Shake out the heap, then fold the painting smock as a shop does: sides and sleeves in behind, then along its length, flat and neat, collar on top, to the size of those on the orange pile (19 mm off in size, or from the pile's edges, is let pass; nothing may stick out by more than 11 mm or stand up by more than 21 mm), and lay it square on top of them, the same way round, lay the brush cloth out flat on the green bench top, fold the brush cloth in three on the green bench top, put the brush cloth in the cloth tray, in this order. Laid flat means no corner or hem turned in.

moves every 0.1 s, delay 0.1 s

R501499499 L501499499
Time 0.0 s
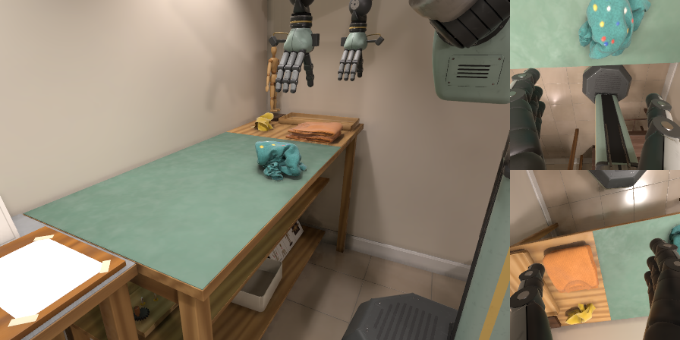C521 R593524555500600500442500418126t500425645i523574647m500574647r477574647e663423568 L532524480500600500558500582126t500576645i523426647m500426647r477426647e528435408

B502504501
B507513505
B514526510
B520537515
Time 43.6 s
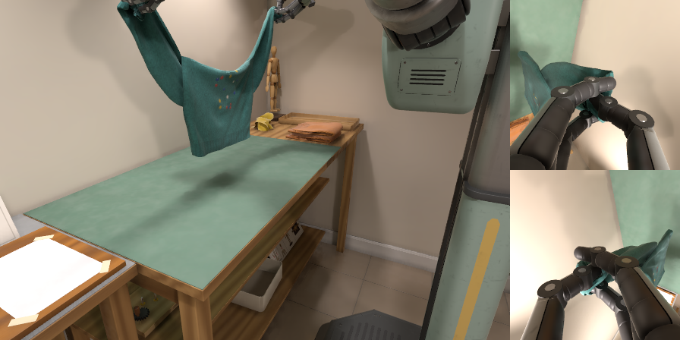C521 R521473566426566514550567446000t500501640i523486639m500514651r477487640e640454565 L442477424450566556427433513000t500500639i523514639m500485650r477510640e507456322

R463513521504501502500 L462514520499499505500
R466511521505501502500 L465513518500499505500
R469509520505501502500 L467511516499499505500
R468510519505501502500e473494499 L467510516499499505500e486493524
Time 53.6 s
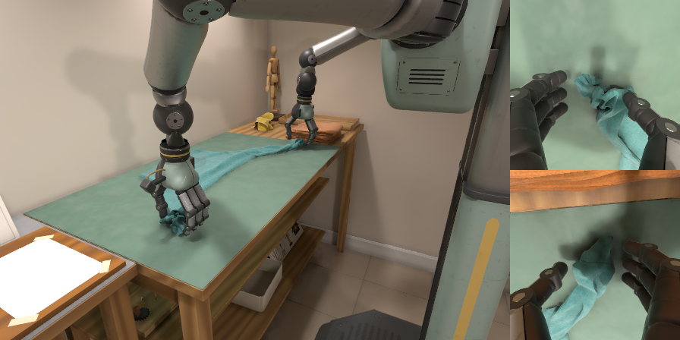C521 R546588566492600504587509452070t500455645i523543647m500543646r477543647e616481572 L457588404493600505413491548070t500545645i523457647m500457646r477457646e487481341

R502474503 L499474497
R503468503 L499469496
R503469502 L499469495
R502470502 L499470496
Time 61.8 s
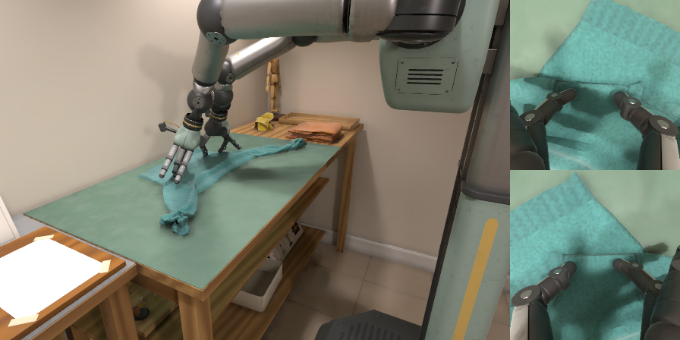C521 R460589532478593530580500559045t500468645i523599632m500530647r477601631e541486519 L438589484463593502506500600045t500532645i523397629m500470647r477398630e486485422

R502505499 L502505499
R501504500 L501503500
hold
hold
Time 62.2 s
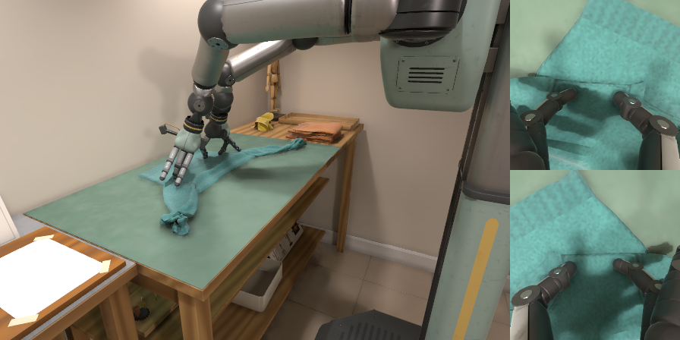C521 R460592531478593530580500559045t500468645i523599632m500530647r477601631e541489519 L438591484463593502506500600045t500532645i523397629m500469647r477398630e486487421

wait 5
Rt500503500i500504497m500497500r500502498 Lt500496500m500504500
Rt500505500m500495500 Lt500495500m500505500
L502499500t500495500m500505500
Rt500505500m500495500 Lt500495500m500505500
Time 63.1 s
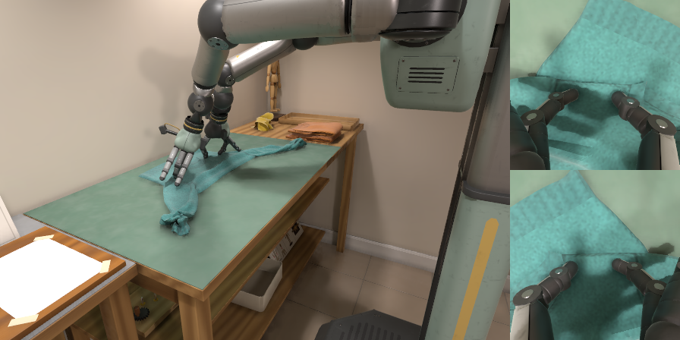C521 R460592531478593530580500559041t500470645i523602630m500528647r477601631e540489519 L438591484463593502506500600039t500529645i523397629m500472647r477398630e486487421

Rt500505500m500495500 Lt500495500m500505500
Rt500505500m500495500 L501499499t500495500m500505500
Rt500505500m500495500 Lt500495500m500505500
Rt500505500m500495500 Lt500495500m500505500
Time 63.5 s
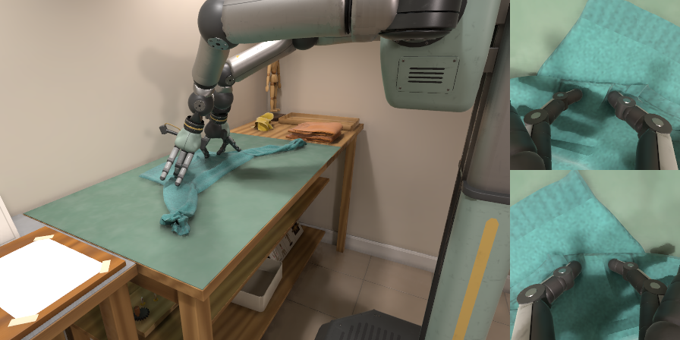C521 R460591531478593530580500559032t500474645i523603629m500524647r477600631e540489519 L439591484463593502506500600030t500525645i523397629m500477647r477398630e486487421

Rt500505500m500495500 Lt500495500m500506500
Rt500505500m500495500 Lt500495500m500506500
Rt500505500m500495500 Lt500494500m500506500
Rt500505500m500495500 Lt500494500m500506500
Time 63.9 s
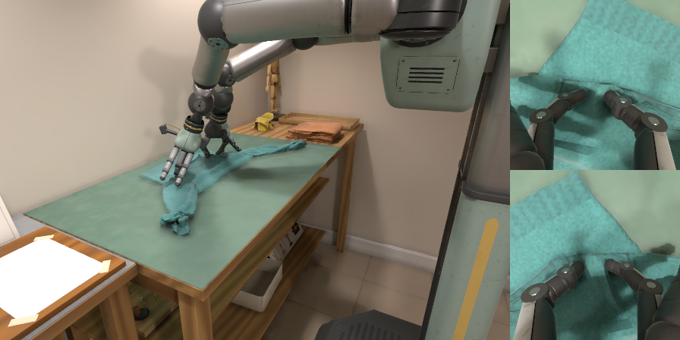C521 R460591531478593530580500559024t500478645i523603629m500520647r477600631e541489519 L439591484463593502506500600019t500520645i523397629m500483647r477398630e486487421

Rt500506500m500494500 Lt500494500m500506500
Rt500506500m500494500 Lt500494500m500506500
Rt500506500m500494500 Lt500493499m500506499
Rt500507499m500494499 Lt500493499m500507499
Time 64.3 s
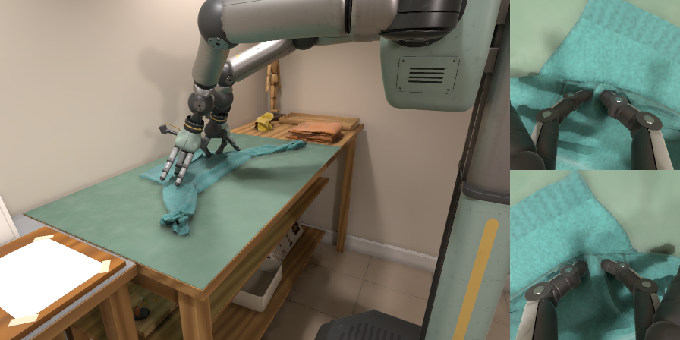C521 R459591531478593530580500560016t500481646i523603629m500515647r477601631e540489519 L439591484463593502506500600010t500516646i523397629m500488647r477398630e486487421

Rt500507499m500493499 Lt500493499m500506499
Rt500507499m500494499 Lm500506500
Rt500502499m500494500 Lm500506500
Rm500495500 Lt500498499m500507499
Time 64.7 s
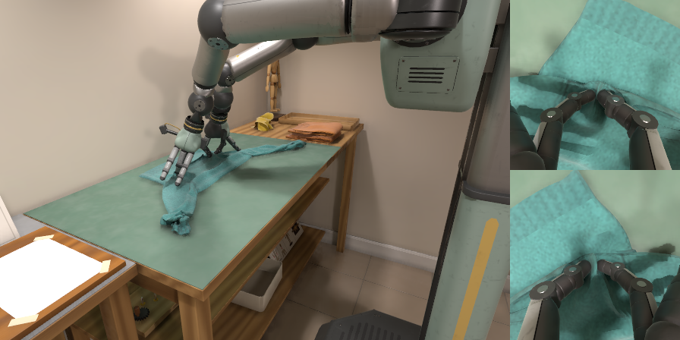C521 R459591531478593530580500560005t500487646i523603629m500509647r477601631e540489519 L439591484463593502506500600001t500512646i523397629m500493648r477398630e486487421

Rm500494500 Lt500491497i500501501m500511495
Rm500493499 Lt500479490i500505504m500527483r500502502
Rm500495499 Lt500469482i500506505m500539470r500505504
Rt500513495i500498502m500482491r500501499 Lt500467480i500506505m500542466r500508506
Rt500524488i500495505m500468478r500498502 Li500506505r500507506
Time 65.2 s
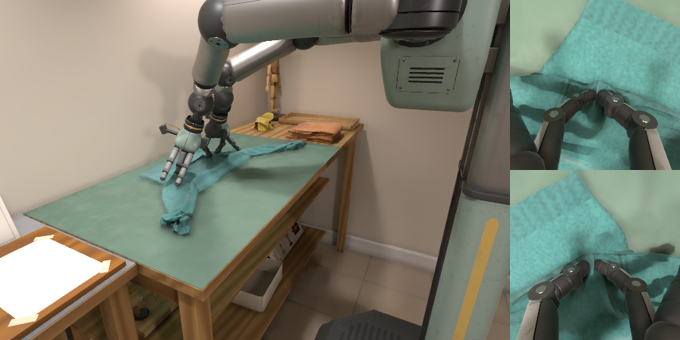C521 R460591531478593530580500559003t500484645i523603629m500505647r477601631e541489519 L439591484463593502506500600000t500512646i523402633m500495647r477402633e486487421

Rt500531482i500494505m500460467r500494504 Li500506505r500506505
Rt500531482i500493505r500493506 Li500507505r500507504
Ri500494505m500461468r500493505 Li500507504
Ri500493505r500493504 Li500505503r500503502
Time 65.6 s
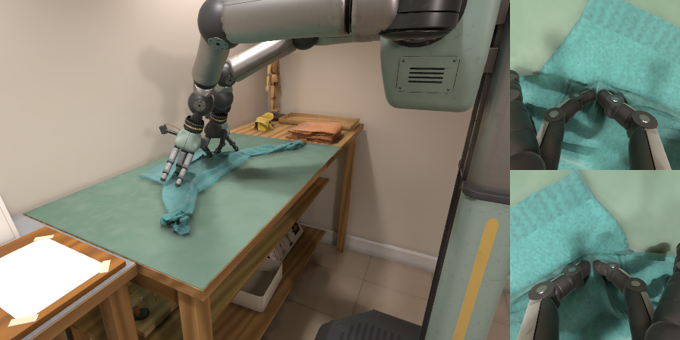C521 R459591531478593530580500560000t500486645i523595635m500503646r477594636e540489519 L439591484463593502506500600000t500512646i523409638m500495647r477411640e486487421

Ri500493504r500493504 Li500506504
Ri500494504r500493504 Li500507504
Ri500493504r500493504 Li500505503e500508500
Ri500493504r500493504 Li500502501
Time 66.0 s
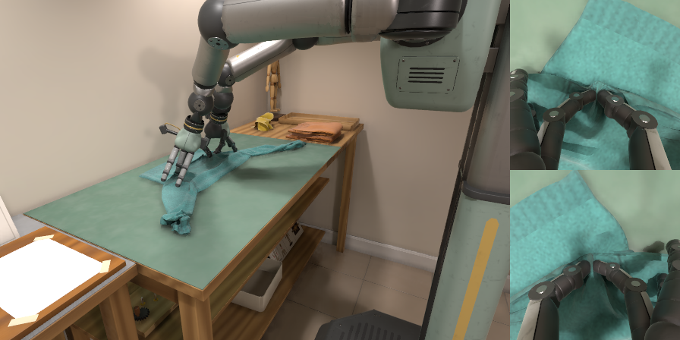C521 R460591531478593530580500560000t500486645i523588640m500503646r477586641e540489519 L439591484463593502506500600000t500512646i523416643m500495647r477413641e486487421

Rr500493503 Li500502501e500511497
R503495499i500495502r500494503 L502494499
R506487496i500496502r500495502e503496507 L505487498
R508481496i500496502 L507480498
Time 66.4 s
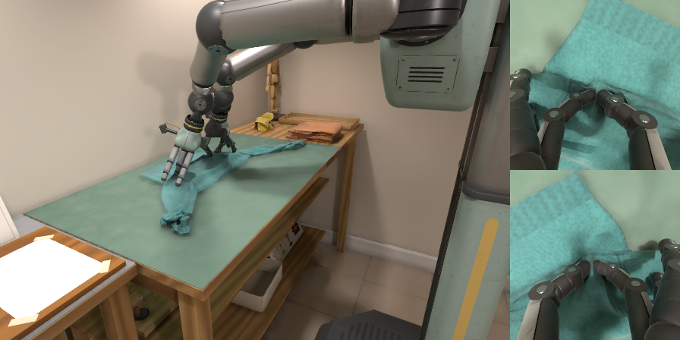C521 R460590531478593530580500560000t500486645i523581644m500503646r477580644e541488519 L439590484463593502506500600000t500512646i523419644m500495647r477413641e485490419

R508478497r500498501 L507478498
R506478496m500461469 L507478498
R506480495 L507480497
R504484496 L504486498
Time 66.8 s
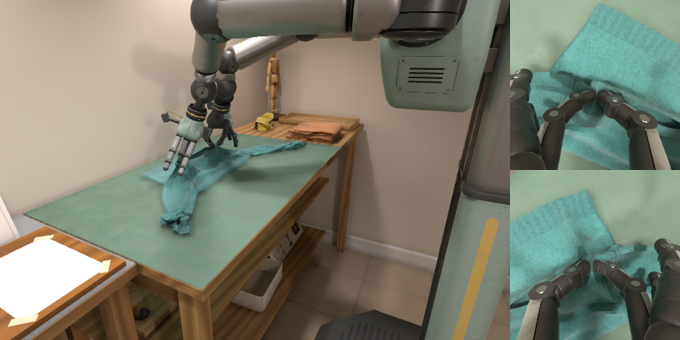C521 R463581529478593530580500560000t500486645i523578645m500503646r477578645e543482524 L442581483463593502506500600000t500512646i523419644m500495647r477413641e484484416

L502494499
hold
hold
hold
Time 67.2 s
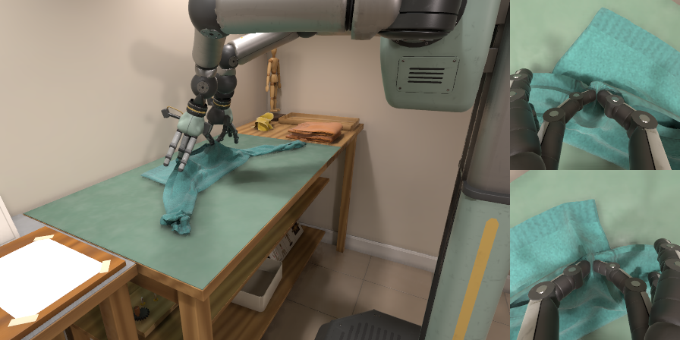C521 R463579528478593530580500559000t500486645i523578645m500503646r477578645e543479525 L442578483463593502506500600000t500511646i523419644m500495647r477413641e483482415

hold
hold
R503498499
hold
hold
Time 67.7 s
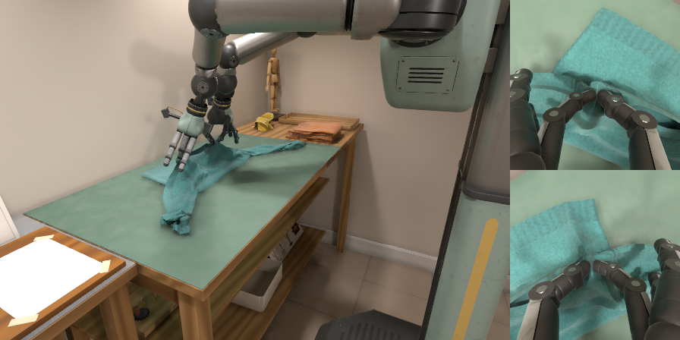C521 R463578528478593530580500560000t500486645i523578645m500503646r477578645e543479525 L442578483463593502506500600000t500511646i523419644m500495647r477413641e483482415

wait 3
R499507502
R496516505
R495519506
R495518506
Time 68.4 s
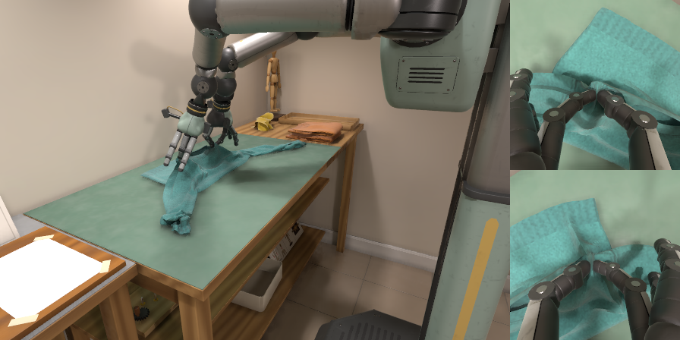C521 R462582529478593530580500559000t500486645i523578645m500503646r477578645e543482524 L442578483463593502506500600000t500512646i523419644m500495647r477413641e483482415

R495518506
R496517505
R498509502
R501502501
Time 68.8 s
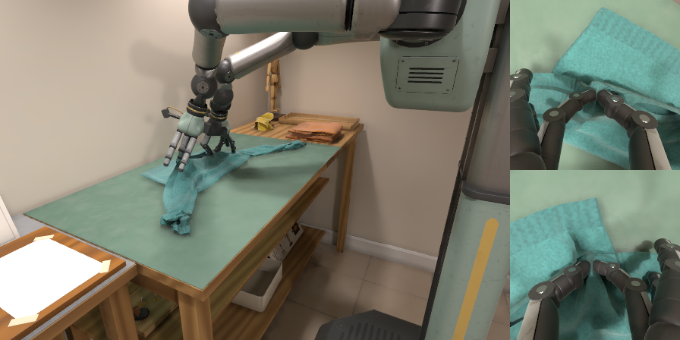C521 R460589532478593530580500559000t500486645i523578645m500503646r477578645e541489520 L442578483463593502506500600000t500512646i523419644m500495647r477413641e483482415

R502501501
hold
R502501501t500530483m500462469 L501499500
Rt500520489i500506497m500474481r500506497
Rt500499497i500517490m500503496r500514492
Rt500484500i500518489m500524500r500522486
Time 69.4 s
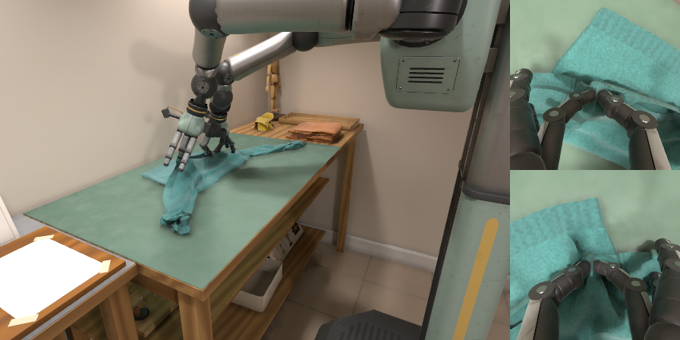C521 R459591532478593530580500559000t500486645i523578645m500503646r477579645e541490519 L442578483463593502506500600000t500512646i523419644m500495647r477413641e483482416

Rt500480501m500528501r500516489
Rt500479501i500512491m500529502r500512491
Rt500484501m500521501
Rt500488500m500516500
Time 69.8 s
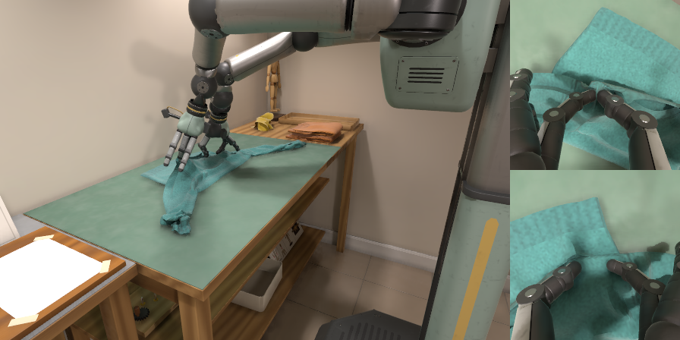C521 R459591532478593530580500560031t500474645i523595635m500522645r477598633e541490520 L442578483463593502506500600000t500512646i523419644m500495647r477413641e483482416

hold
Rt500504499m500495500r500499501
Rt500518497i500497502m500476496r500496504
Rt500529493i500495505m500460488r500494505
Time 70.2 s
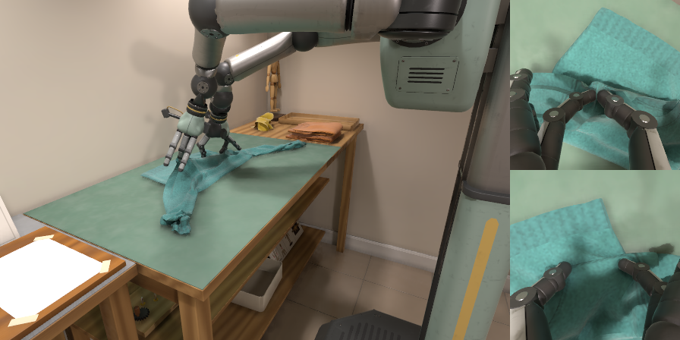C521 R459591532478593530580500559057t500461645i523602629m500536645r477603629e541490520 L442578483463593502506500600000t500512646i523419644m500495647r477413641e483482415

Rt500530490i500494505m500459482r500494505
Rt500521493i500494505m500476490r500492506
Rt500509499i500494505m500496502r500494504
Rt500504501i500493505m500503505r500496503
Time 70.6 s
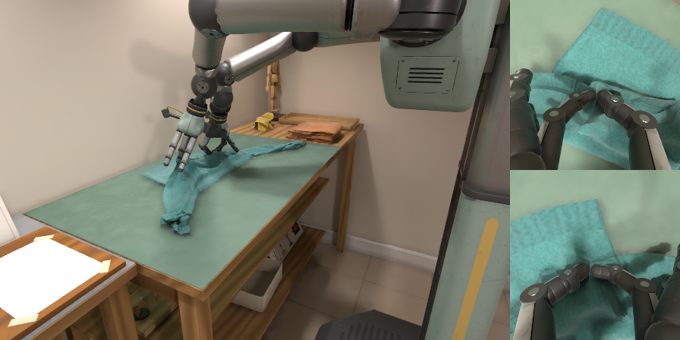C521 R459591532478593530580500559000t500485640i523597634m500502636r477595636e541490520 L442578483463593502506500600000t500511646i523419644m500495647r477413641e483482416

Rt500502502i500493505m500505505
Rm500505504r500501499
Rt500500502m500504503r500502499
Rt500499502i500501499m500504503r500503498
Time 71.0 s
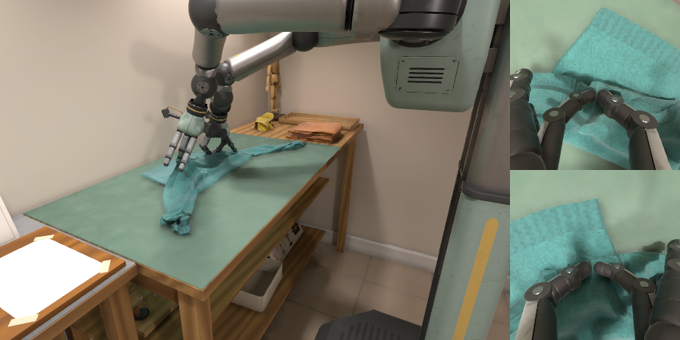C521 R459591532478593530580500559002t500486642i523590640m500506642r477588641e541490520 L442578483463593502506500600000t500511646i523419644m500495647r477413641e483482415

Ri500504497m500504502
Ri500506496m500503502r500505496
Ri500504497r500506496
R501497498i500504497m500502501r500506495
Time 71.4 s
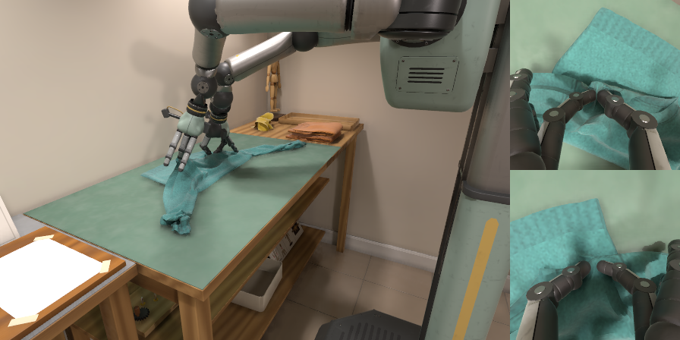C521 R459591532478593530580500559007t500485644i523590639m500510644r477591638e541490520 L442578483463593502506500600000t500511646i523419644m500495647r477413641e483482415

R501492495i500505496m500502501r500507494
R501491494i500504497r500506495
R501494497i500503497r500506495
Rt500496501i500506495m500505501r500506495
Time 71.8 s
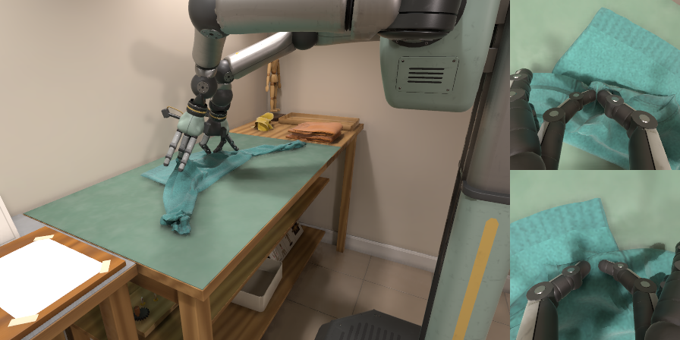C521 R459589531478593530580500559009t500485644i523596635m500512646r477594637e541488520 L442578483463593502506500600000t500511646i523419644m500495647r477413641e483482415

Rt500492501m500508501
Rt500489501m500511501r500504497
Rt500488500m500512500r500504497
Rt500488500m500512500r500504497
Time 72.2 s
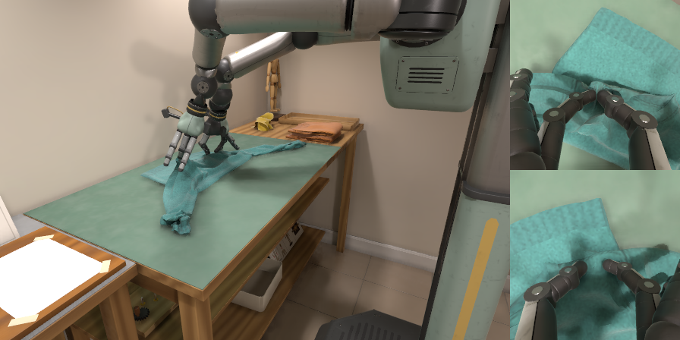C521 R459589531478593530580500559022t500480645i523602629m500519647r477597634e541488520 L442578483463593502506500600000t500511646i523419644m500495647r477413641e483482416

Rr500504496
hold
Rm500502500
hold
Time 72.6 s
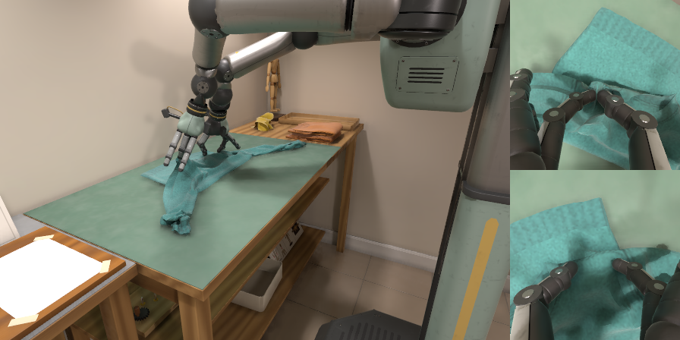C521 R459589531478593530580500559044t500469645i523603629m500530647r477601630e541488520 L442578483463593502506500600000t500511646i523419644m500495647r477413641e483482415

hold
R504499498
R508499496
R508501497
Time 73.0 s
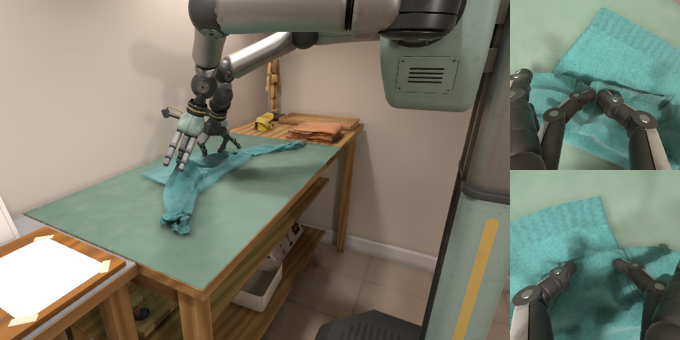C521 R460589530478593530580500560045t500468645i523603629m500530647r477602629e541488520 L442578483463593502506500600000t500511646i523419644m500495647r477413641e483482415

R505503499
R503503499
hold
hold
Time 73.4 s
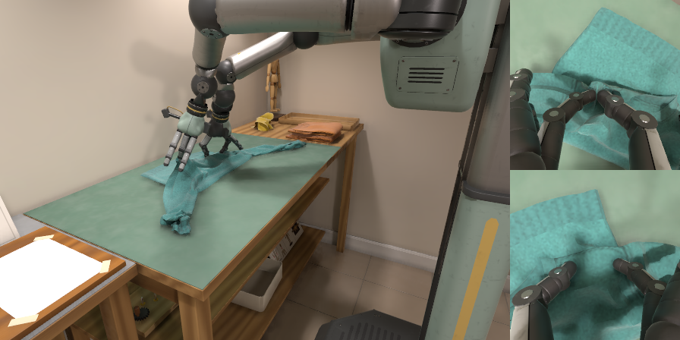C521 R461590530478593530580500559045t500468645i523603629m500530647r477602629e542488521 L442578483463593502506500600000t500511646i523419644m500495647r477413641e483482415

Rt500501500m500499500
Rt500504500m500496500
R501499500t500505500m500494500
Rt500505500
Rt500505500m500494500
Rt500505500m500494500
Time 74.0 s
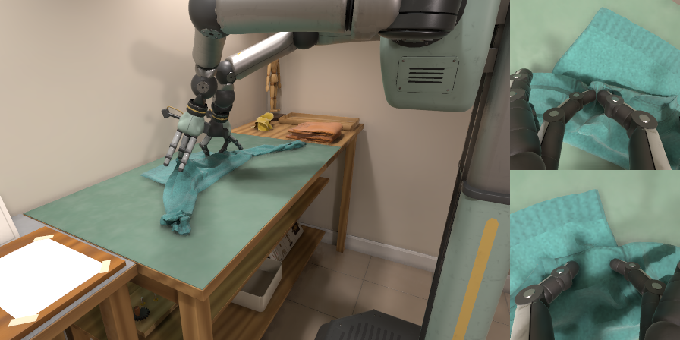C521 R461590530478593530580500559037t500471645i523603629m500526647r477602629e541488521 L442578483463593502506500600000t500511646i523419644m500495647r477413641e483482416

Rt500505500m500494500
Rt500505500m500494500
Rt500505500m500494500
Rt500505500m500494500
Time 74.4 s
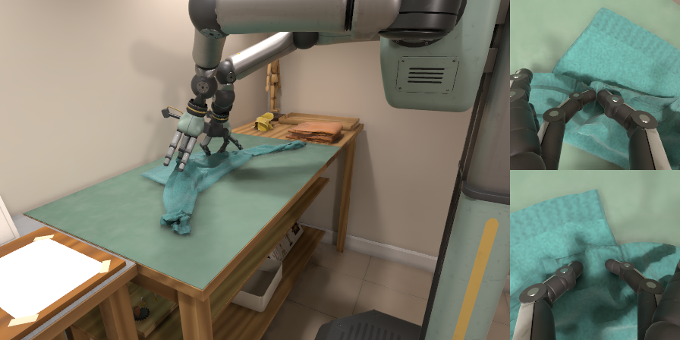C521 R461590530478593530580500559026t500476645i523603629m500520647r477602629e541488521 L442578483463593502506500600000t500511646i523419644m500495647r477413641e483482416

Rt500505500m500494500
Rt500505500m500494500
Rt500505500m500494500
Rt500506500m500493500
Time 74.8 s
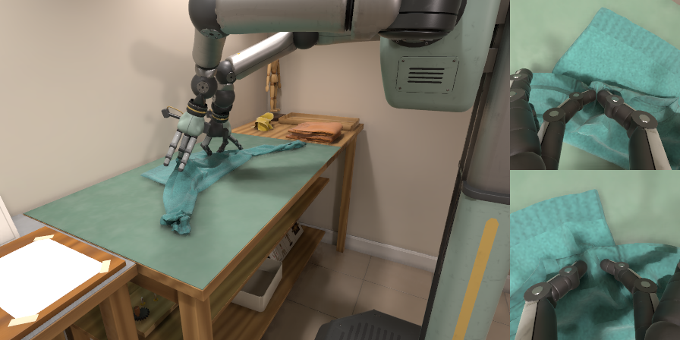C521 R461590530478593530580500559014t500482645i523603629m500514647r477602629e541488521 L442578483463593502506500600000t500511646i523419644m500495647r477413641e483482416

Rt500506500m500493499
Rt500506500m500493499
Rt500506500m500493499
Rt500506499m500493499
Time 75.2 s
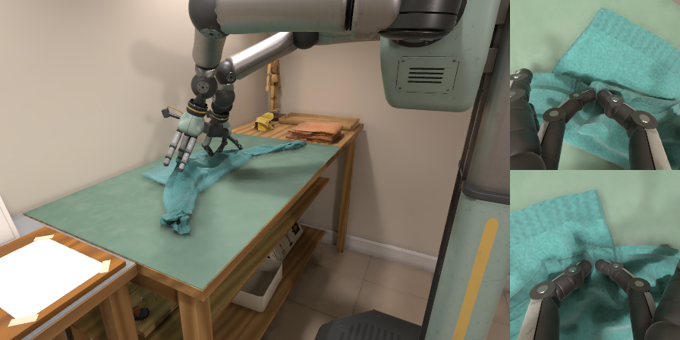C521 R461590530478593530580500559003t500487645i523603629m500508647r477602629e541488521 L442578483463593502506500600000t500511646i523419644m500495647r477413641e483482416

Rt500507499
Rt500509496m500486494r500499501
Rt500520490i500497503m500470482r500496503
Rt500530482i500494505m500457468r500494505
Rt500532480i500492506m500455464r500494505
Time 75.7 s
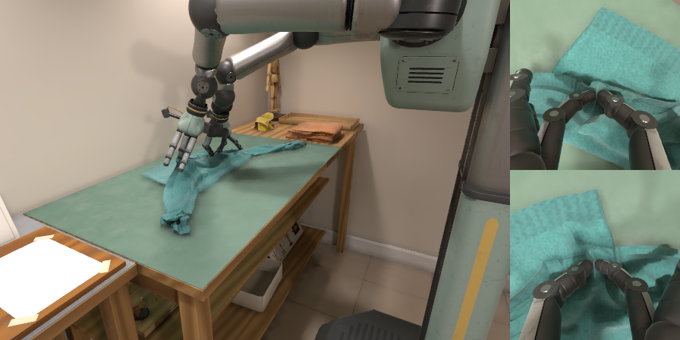C521 R461590530478593530580500559000t500489646i523601630m500507648r477600631e541488521 L442578483463593502506500600000t500511646i523419644m500495647r477413641e483482416

R502498499i500494505m500455465r500494505
R504492498i500494505r500494505
R507485497i500493505r500493505
R508482496i500494504r500493504
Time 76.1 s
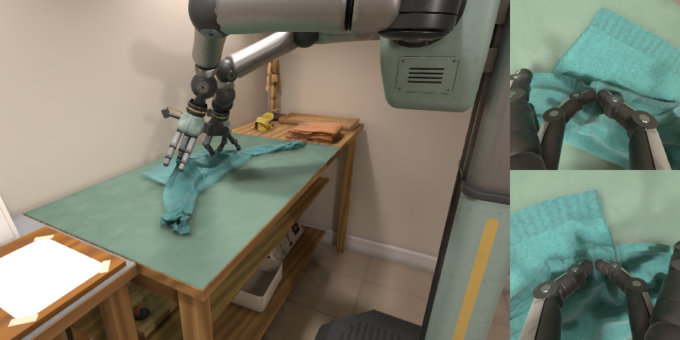C521 R462588529478593530580500559000t500489646i523594637m500507648r477593637e542487522 L442578483463593502506500600000t500511646i523419644m500495647r477413641e483482416

R508480496r500493504
R507481496i500496502r500493504
R506482496i500496503r500493504
R505490498i500495503r500493504
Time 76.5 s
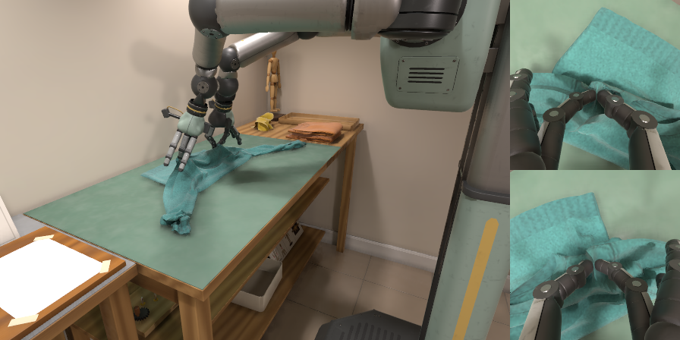C521 R465580527478593530580500560000t500489646i523587641m500507648r477585641e544481526 L442578483463593502506500600000t500511646i523419644m500495647r477413641e483482415

R503496499r500494503
Ri500501499
Ri500500499
Ri500499500
Ri500497501
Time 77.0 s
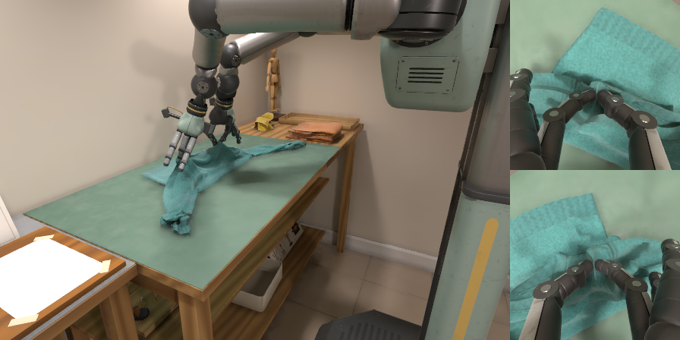C521 R465578527478593530580500559000t500489646i523584642m500507648r477578645e544479526 L442578483463593502506500600000t500511646i523419644m500495647r477413641e483482416

Ri500495502r500499500
R504496498500499500500i500495502 L504496498500501500500
R510489494500496500500i500496502 L511487495500504500500
R515482491500494501500 L517480493500507500500
R518478489500493501500 L519479492500508500500
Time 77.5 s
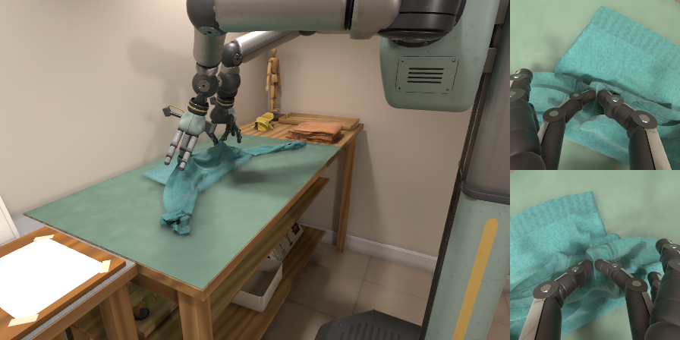C521 R467577526477593530579500562000t500489646i523579644m500507648r477577645e545477528 L444576482463593503509500600000t500511646i523419644m500495647r477413641e482480413

R519478489500492500500 L518479492500507500500
R517479489500493499500 L517480492500507500500
R516480489500493499500 L517480493500508500500
R517480489500493500500 L517480492500507500500
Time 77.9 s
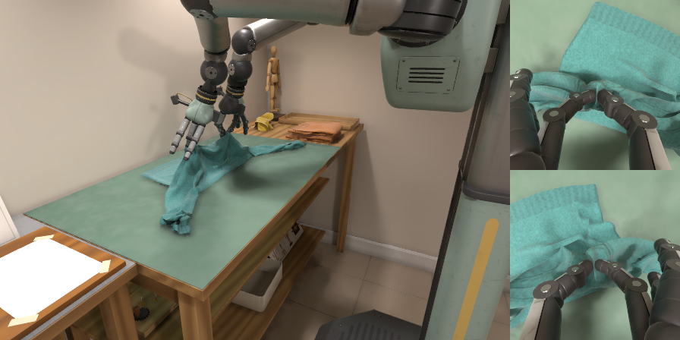C521 R473568521474592527572500569000t500489646i523578645m500507648r477577645e550469535 L451568479463593507519500598000t500511646i523419644m500495647r477413641e480474405

R518480489499493500500 L518481491500507499500
R520482488500493500500 L521483489500507499500e500485487
R522485488500493500500 L522485488500507500500e502480488
R522485487500493499500 L523485487500507500500
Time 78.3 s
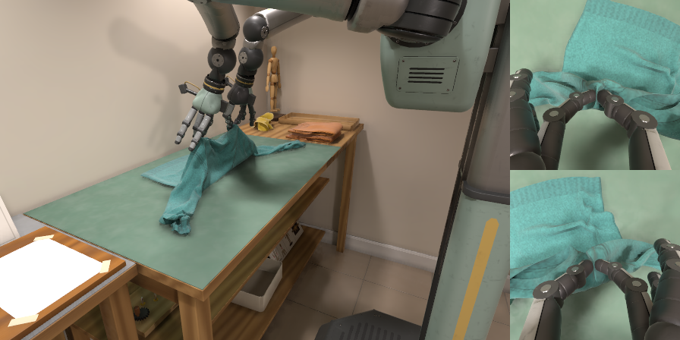C521 R481559516470592524563500577000t500489646i523578645m500507648r477577645e556462539 L459559475465593512531500595000t500511646i523419644m500495647r477413641e480468398

R522485487500493499500 L523485488499507500500
R522487486500493500500 L522486488499506500500
R522487487500493500500 L523485488500506499500
R523487488499493499500 L524485488500507499500e504484487
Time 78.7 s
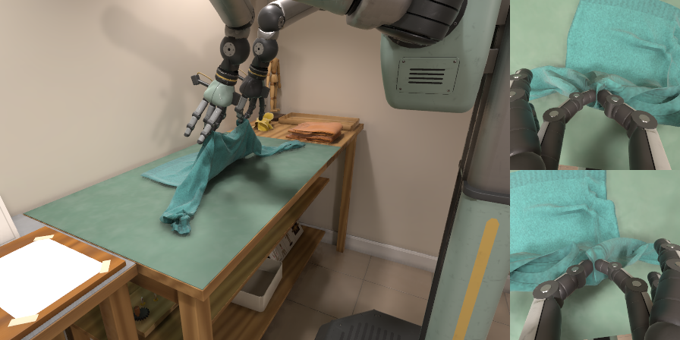C521 R491553510468592521555500584000t500489646i523578645m500507648r477577645e561458543 L469553470465593515541500591000t500511646i523419644m500495647r477413641e480461392

R520488490499495500500 L521488489500506500500e506479492
R512493495500497500500 L511493494500503500500
L503497498
L500500500
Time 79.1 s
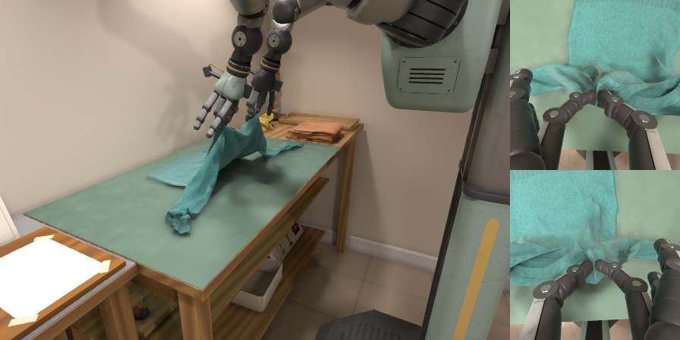C521 R499549506466592518548500588000t500489646i523578645m500507648r477577645e565454545 L477548466467593518548500588000t500511646i523419644m500495647r477413641e482454388

hold
hold
hold
L503498500
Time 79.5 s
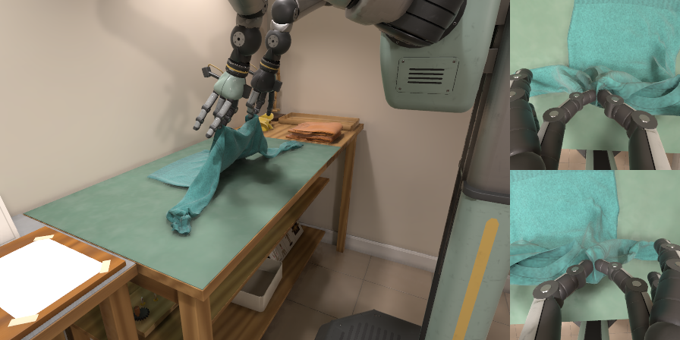C521 R498549506467593518548500588000t500489646i523578645m500507648r477577645e564454545 L476548466467593518548500588000t500511646i523419644m500495647r477413641e482455388

hold
hold
hold
hold
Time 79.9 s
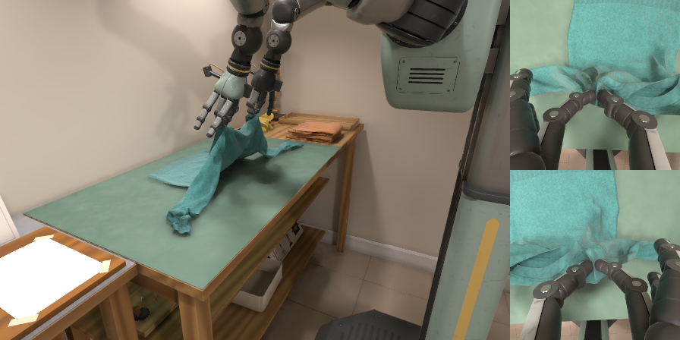C521 R498549506467593518548500588000t500489646i523578645m500507648r477577645e564454545 L477548466467593518548500588000t500511646i523419644m500495647r477413641e482454388

R501499499
R502499499 L502499499
R510504495500497500500 L510505494500503500500
R520511490500494500500 L519512488500507500500
R526515487500492500500 L525516485500508500500
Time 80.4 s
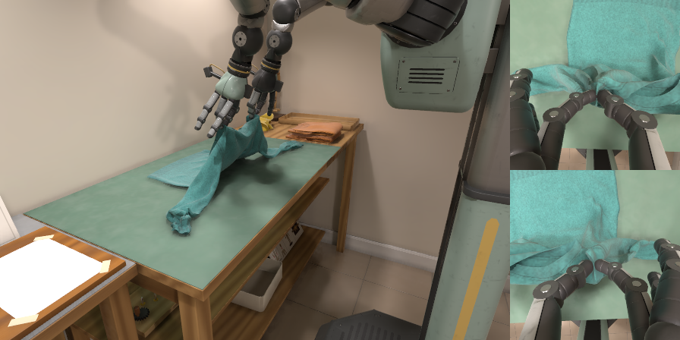C521 R500550505467593517546500589000t500489646i523578645m500507648r477577645e565455545 L478549465468593519550500587000t500511646i523419644m500495647r477413641e482455387

R527515487500491500500e503506505 L526516485500508500500
R527516488500491500500 L526516486500509500500
R527517488500491500500 L527516485500509500500e498508496
R525517487500492500500 L525516486500508500500
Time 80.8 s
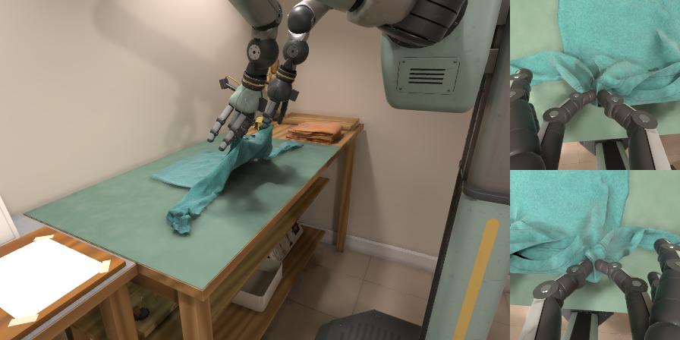C521 R511557499465593513534500594000t500489646i523578645m500507648r477577645e566457548 L489557459470593523560500580000t500511646i523419644m500495647r477413641e480459384

R526517487500492500500 L525516486500508500500
R522518489500493501500 L522518488501507500500
R518519491500494502500 L518519491501506501500
R516520492500495502500 L515520493502505502500
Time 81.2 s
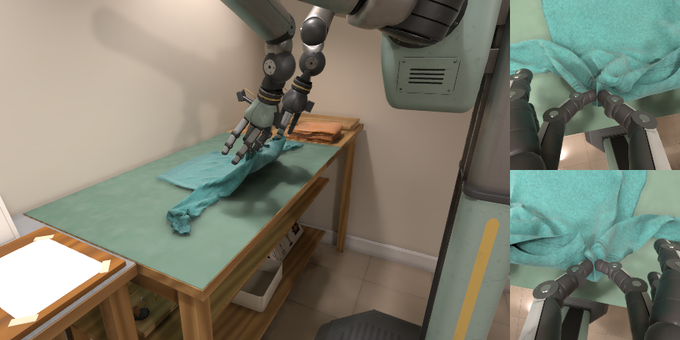C521 R521565494463592509523500597000t500489646i523578645m500507648r477577645e565463549 L499564453473592527569499572000t500511646i523419644m500496647r477413641e479464383

R516521493500496502500 L515521493502505502500
R517521492500496503500 L515521492502504502500
R516520492500495503500e494519499 L515520491502504502500e497520500
R516520492501495503500 L516520491502505502500
